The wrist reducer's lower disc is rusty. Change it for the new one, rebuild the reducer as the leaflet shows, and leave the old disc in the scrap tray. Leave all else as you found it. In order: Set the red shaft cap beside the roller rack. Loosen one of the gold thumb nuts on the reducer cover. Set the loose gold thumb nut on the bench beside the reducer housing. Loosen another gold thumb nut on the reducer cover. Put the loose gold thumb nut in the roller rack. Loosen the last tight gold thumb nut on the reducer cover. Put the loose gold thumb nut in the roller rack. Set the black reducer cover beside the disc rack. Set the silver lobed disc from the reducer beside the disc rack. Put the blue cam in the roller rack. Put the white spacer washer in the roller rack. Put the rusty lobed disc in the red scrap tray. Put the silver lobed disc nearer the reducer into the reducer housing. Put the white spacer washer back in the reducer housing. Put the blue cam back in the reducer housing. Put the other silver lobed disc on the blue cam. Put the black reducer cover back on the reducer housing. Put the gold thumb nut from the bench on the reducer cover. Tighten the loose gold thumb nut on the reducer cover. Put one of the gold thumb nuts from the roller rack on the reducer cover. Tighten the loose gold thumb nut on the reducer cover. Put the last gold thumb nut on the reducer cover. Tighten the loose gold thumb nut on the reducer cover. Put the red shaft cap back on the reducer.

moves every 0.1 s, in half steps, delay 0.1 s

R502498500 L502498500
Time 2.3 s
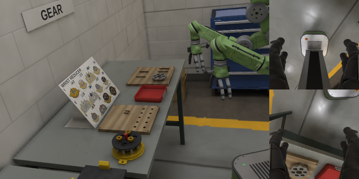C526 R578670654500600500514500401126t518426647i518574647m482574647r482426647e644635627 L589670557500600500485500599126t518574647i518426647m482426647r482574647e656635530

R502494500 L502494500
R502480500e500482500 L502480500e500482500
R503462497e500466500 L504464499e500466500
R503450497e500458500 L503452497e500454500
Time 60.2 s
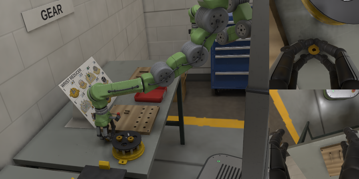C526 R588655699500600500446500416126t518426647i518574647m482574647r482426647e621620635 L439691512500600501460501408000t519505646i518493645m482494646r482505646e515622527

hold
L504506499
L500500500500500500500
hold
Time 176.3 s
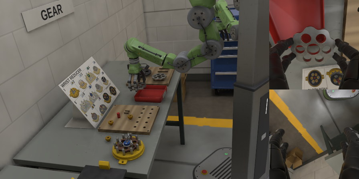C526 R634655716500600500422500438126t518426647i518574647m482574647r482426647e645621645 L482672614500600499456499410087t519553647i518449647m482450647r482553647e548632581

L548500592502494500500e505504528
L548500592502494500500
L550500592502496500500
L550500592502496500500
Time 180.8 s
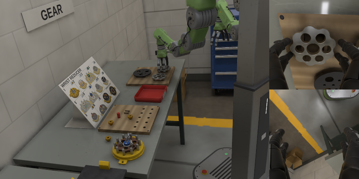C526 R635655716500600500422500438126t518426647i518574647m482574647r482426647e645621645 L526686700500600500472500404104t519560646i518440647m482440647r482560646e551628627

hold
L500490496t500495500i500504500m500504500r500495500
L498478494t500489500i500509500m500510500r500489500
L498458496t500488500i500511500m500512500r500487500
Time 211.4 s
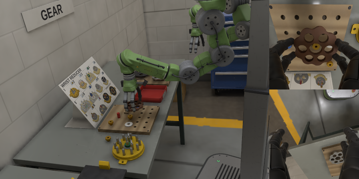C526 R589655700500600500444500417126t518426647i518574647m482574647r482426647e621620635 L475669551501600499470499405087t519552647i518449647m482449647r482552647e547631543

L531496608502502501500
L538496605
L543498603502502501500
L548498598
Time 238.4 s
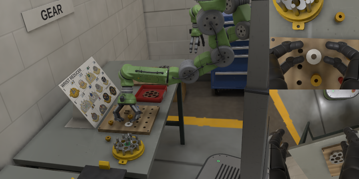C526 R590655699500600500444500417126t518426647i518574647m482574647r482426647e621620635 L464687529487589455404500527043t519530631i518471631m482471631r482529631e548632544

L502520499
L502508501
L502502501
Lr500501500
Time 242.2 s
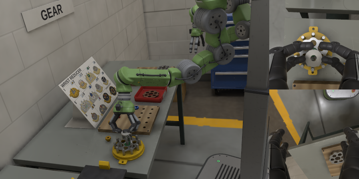C526 R590655699500600500444500417126t518426647i518574647m482574647r482426647e621620635 L464672486487589455404500527009t519516628i518491626m482474631r482525631e546626533

L502506492
hold
hold
hold
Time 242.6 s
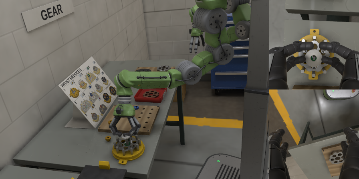C526 R590655699500600500444500417126t518426647i518574647m482574647r482426647e621620635 L464673484487588455404500527009t519516628i518491626m482474631r482525631e546627532

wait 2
L500500500
L499502502498500499500
L499504502
L502506501
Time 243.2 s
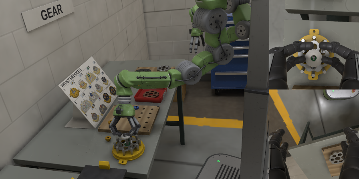C526 R590655699500600500444500417126t518426647i518574647m482574647r482426647e621620635 L463674484488588454404500527009t519516628i518491626m482474631r482525631e545627532

L502508499
L502508499
L502510501
L502510501
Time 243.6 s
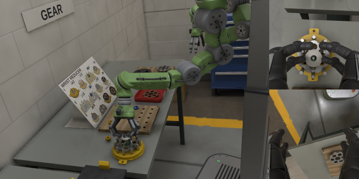C526 R590655699500600500444500417126t518426647i518574647m482574647r482426647e621620635 L463676484488588454404500527009t519516628i518491626m482474631r482525631e545628533

L502508501
L502508499
L502510499
L502510501
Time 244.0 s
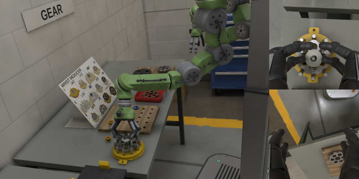C526 R590655699500600500444500417126t518426647i518574647m482574647r482426647e621620635 L463678484488588454404500527009t519516628i518491626m482474631r482525631e546628533

L502510501
L502508499
L502508499
L502510501
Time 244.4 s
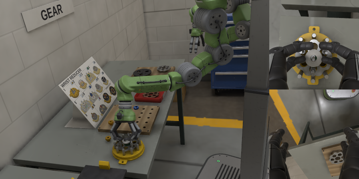C526 R590655699500600500444500417126t518426647i518574647m482574647r482426647e621620635 L463681484488588454404500527009t519516628i518491626m482474631r482525631e546629533

L502510501
L502510501
L502510499
L502510499
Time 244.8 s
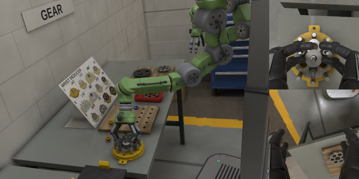C526 R590655699500600500444500417126t518426647i518574647m482574647r482426647e621620635 L463683484488588454404500527009t519516628i518491626m482474631r482525631e546630533

L502508501
L502508501
L502506501
hold
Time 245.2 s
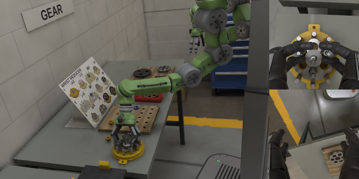C526 R590655699500600500444500417126t518426647i518574647m482574647r482426647e621620635 L463685484487588454404500527009t519516628i518491626m482474630r482525631e546631533

hold
L501500498
hold
hold
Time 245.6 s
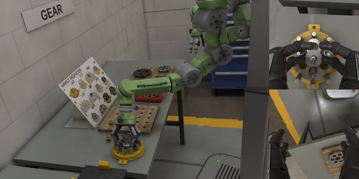C526 R590655699500600500444500417126t518426647i518574647m482574647r482426647e621620635 L463685484488588454404500527009t519516628i518491626m482474630r482525631e545631532

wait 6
Lt500501500i500498501m500510496r500491496
Lt500506501i500490503m500505498r500496498
Lt500511503i500482504m500499500r500503500
Lt500511502i500482503m500497500r500504500
Lr500505500
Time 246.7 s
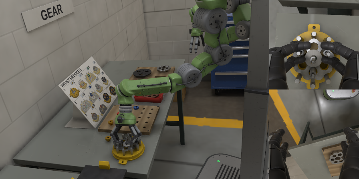C526 R590655699500600500444500417126t518426647i518574647m482574647r482426647e621620635 L463685484488588454404500527022t519522629i518483629m482474630r482525630e545631533

Li500494501m500497500r500505500
hold
hold
hold
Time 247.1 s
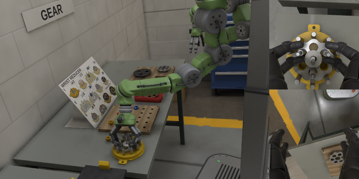C526 R590655699500600500444500417126t518426647i518574647m482574647r482426647e621620635 L463685484488588454404500527042t519529630i518471631m482471630r482530630e545631532

hold
L502498501r500500501
hold
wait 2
L504480501t500496500i500503500m500503500r500497500e500508500
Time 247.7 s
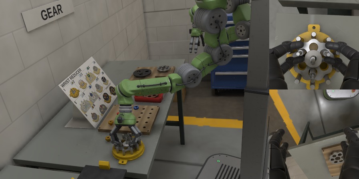C526 R590655699500600500444500417126t518426647i518574647m482574647r482426647e621620635 L463685484488588454404500527042t519529630i518471631m482470630r482530631e545631532

L504462501t500495500i500505500m500505500r500494499
L504454501i500505500
L504454501t500497500i500504500m500505500r500494499
L503460511
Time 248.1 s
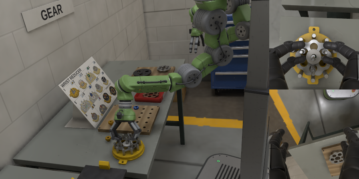C526 R590655699500600500444500417126t518426647i518574647m482574647r482426647e621620635 L463677484487588454404500527033t519524630i518476631m482475630r482525630e546630533

L503464526t500503500i500501500m500501500r500499500
L507474550t500500499i500504498m500503499r500497499
L510484571t500501500i500501500m500501500r500499500
L511492590t500499500i500502500m500502500r500498500
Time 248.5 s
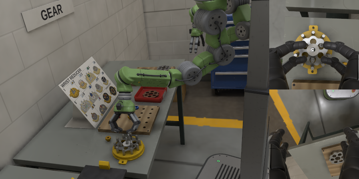C526 R590655699500600500444500417126t518426647i518574647m482574647r482426647e621620635 L464671491487588454404500527032t519525630i518478630m482477630r482523630e547628534

L512496601t500496499i500505498m500506498r500494498
L511498605502502499500t500498501i500499501m500499501r500501501
L507500605t500499501i500498501m500498501r500502501
L509502606
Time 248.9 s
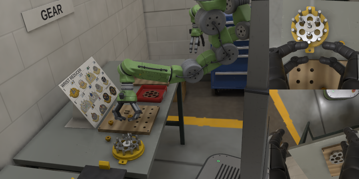C526 R590655699500600500444500417126t518426647i518574647m482574647r482426647e621620635 L466670512487588454404500528025t519522630i518481629m482481629r482519629e550628540

L515500606
L519500605
L520500603
L518500604
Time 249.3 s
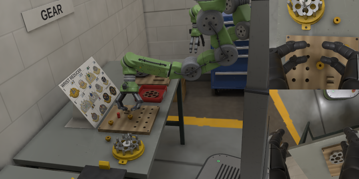C526 R590655699500600500444500417126t518426647i518574647m482574647r482426647e621620635 L469670535487588454404500528029t519523631i518478631m482478631r482522631e551627545

L515500606
L513506605
L513516597
L508536569e489506526
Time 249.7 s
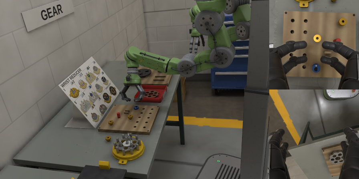C526 R590655699500600500444500417126t518426647i518574647m482574647r482426647e621620635 L473670559487588454404500528029t519523631i518478631m482478631r482522631e548626552

L505552536e494516513
L503538513e499514504
L502512501502502501500
hold
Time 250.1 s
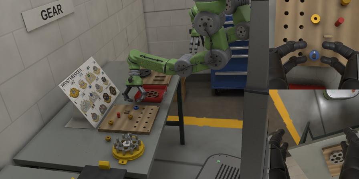C526 R590655700500600500444500417126t518426647i518574647m482574647r482426647e621621635 L474679569488588454404501527029t519523631i518478631m482478631r482522631e547628556

L502500499
L502502499
L500516500
L500532500
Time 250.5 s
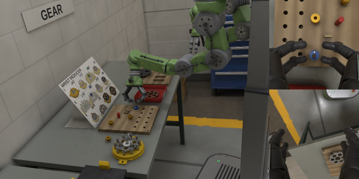C526 R590655699500600500444500417126t518426647i518574647m482574647r482426647e621621635 L474680569487588455404500528029t519523631i518478631m482478631r482522631e547628556

L501540498
L502540499
L502530499
L501518498
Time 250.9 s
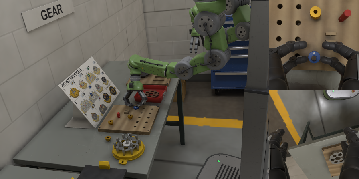C526 R590655699500600500444500417126t518426647i518574647m482574647r482426647e621621635 L474688569487588455404501528029t519523631i518478631m482478631r482522631e547632556

L501508498
hold
hold
hold
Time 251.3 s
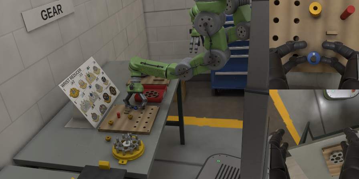C526 R590655699500600500444500417126t518426647i518574647m482574647r482426647e621621635 L473689569487588455404500528029t519523631i518478631m482477630r482522630e547632556

L502504499t500494500i500505500m500505501r500496501
L502502499
L502500499i500505500m500501501r500495501
L503500497t500497500i500504500m500499500r500501500
Lr500501499
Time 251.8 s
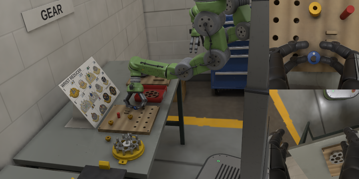C526 R590655699500600500444500417126t518426647i518574647m482574647r482426647e621621635 L473689570487588455404500528018t519517631i518483631m482478631r482521632e547632556

Lt500501499i500503499m500505498r500495498
Lt500500498i500505497m500509497r500491497
Lt500497497i500509495m500512495r500487495
Lt500496497m500512495
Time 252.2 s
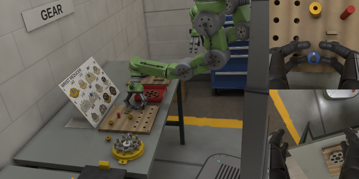C526 R590655699500600500444500417126t518426647i518574647m482574647r482426647e621621635 L474689569487588455404500528013t519516630i518487629m482479630r482520630e547632556

Li500505497
Li500501499
hold
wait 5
L501476498
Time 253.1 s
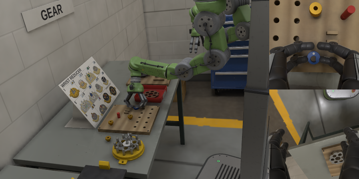C526 R590655699500600500444500417126t518426647i518574647m482574647r482426647e621621635 L474689569487588455404500528004t519513627i518493626m482479630r482520630e547632556

L501452498
L500426494
L501412482
L496430447
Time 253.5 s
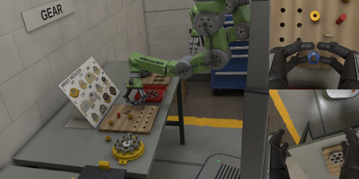C526 R590655699500600500444500417126t518426647i518574647m482574647r482426647e621621635 L473680569486588455404500529004t519513627i518493626m482479630r482520630e547629556

L492464413
L488486397
L487494393
L485498394498498499500
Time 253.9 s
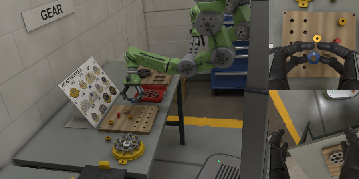C526 R590655699500600500444500417126t518426647i518574647m482574647r482426647e621621635 L472670553487589456404500528004t519513627i518493626m482479630r482520630e550626550

L484498396
L484500396
L485500394
L489498394
